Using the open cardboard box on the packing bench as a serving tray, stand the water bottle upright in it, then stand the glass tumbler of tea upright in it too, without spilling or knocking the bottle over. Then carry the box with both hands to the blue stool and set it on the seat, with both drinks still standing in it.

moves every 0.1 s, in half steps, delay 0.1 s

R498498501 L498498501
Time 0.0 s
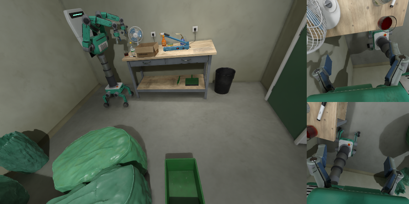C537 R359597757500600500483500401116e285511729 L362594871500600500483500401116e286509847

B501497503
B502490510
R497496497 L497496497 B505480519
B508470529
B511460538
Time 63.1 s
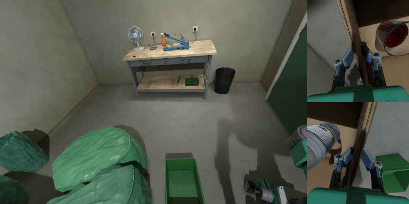C537 R585760201500600501410500543020e589629239 L657760166501600500410501543018e712643181

hold
R501492502
hold
hold
hold
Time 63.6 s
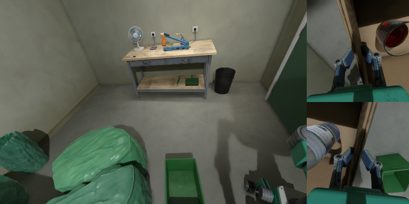C537 R585760201500600501410500543020e589629239 L657760166501600500410501543018e712643181

R502496501500500500536 L502496501500500500539
hold
hold
hold
hold
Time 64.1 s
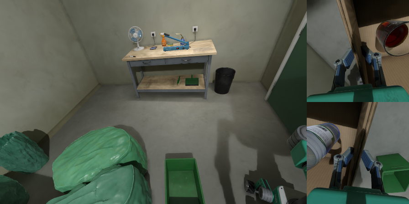C537 R585760201500600501410500543034e589629239 L657760166501600500410501543022e712643181

hold
hold
hold
R501494502 L501494502
R501486502 L501486502
R500472500 L502470501
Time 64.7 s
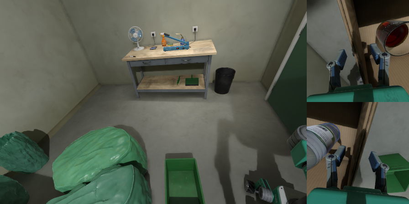C537 R585760201500600501410500543057e589629240 L657760166501600500410501543057e712643181

R502444499 L502444501
R502420499 L502420501
R501400502 L502402501e516426481
R497394505 L504394501e522424482
R491392506 L512392497
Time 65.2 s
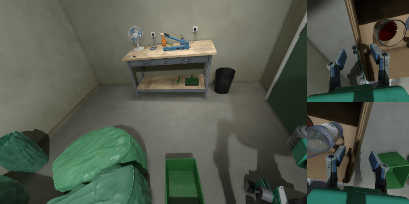C537 R585744201500600500410500543057e589614240 L657744166501600500410501544057e714628178

R486394508 L519394493
R480400511 L522402490e538436488
R480416511 L521416493
R484442510 L517442494
R491464506 L512464497
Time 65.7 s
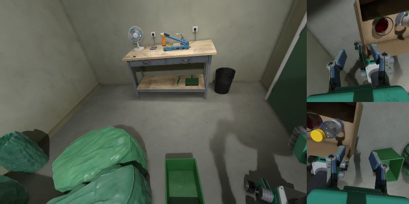C537 R580717203500600500410500543056e585589248 L662717164500600500410500543057e725605175

R497482503 L506482498
hold
hold
hold
hold
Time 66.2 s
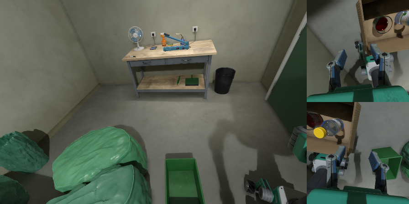C537 R579714204500600501410500543056e585588249 L663714163501600500410501543057e725604175

hold
hold
hold
hold
hold
